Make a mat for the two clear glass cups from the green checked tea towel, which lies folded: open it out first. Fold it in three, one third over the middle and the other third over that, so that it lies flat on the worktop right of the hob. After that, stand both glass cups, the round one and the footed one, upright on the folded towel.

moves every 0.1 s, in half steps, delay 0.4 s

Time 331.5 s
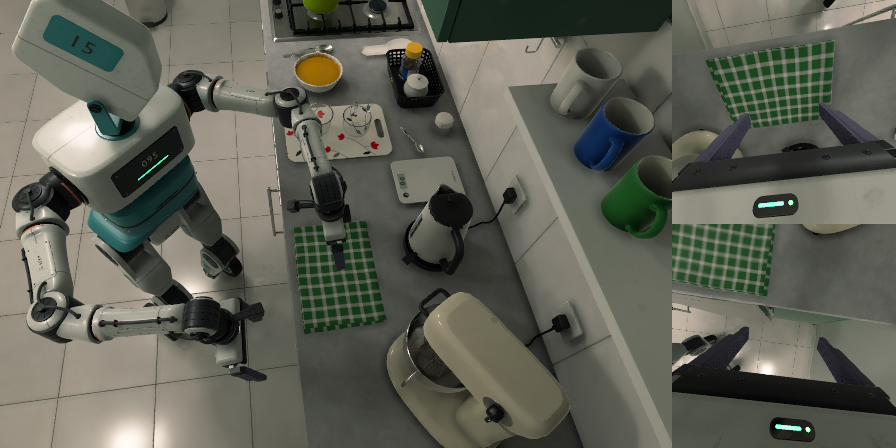C560 R468774323531595505514500401128e374726324 L513773392514599502486500599128e483719462

L500516500500500500489
L503536499500500500478
L506556500
L508572501500500500477
L508578503
L508578501500500500496
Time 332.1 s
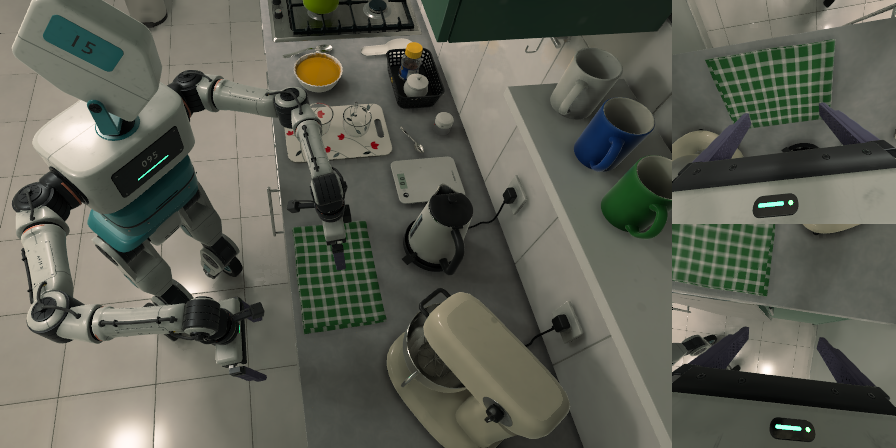C560 R468774323531595505514500401128e374726324 L513776392513599502485500599127e483722462

L508574501
L506568500e501524503
L504554501e501520503
L500536500e501518504
L500524500e501514503
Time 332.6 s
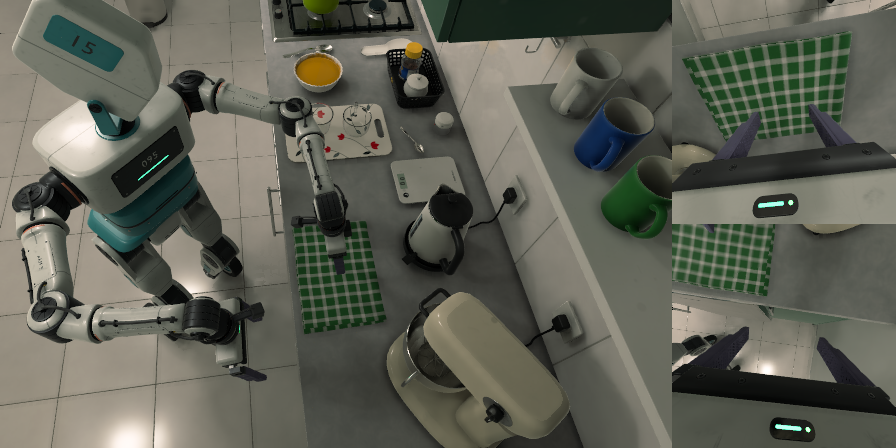C560 R468774323531595505514500401128e374726324 L515796392513599502485500599090e485732463

L501514498e500506500
L500508500
hold
L500500500
hold
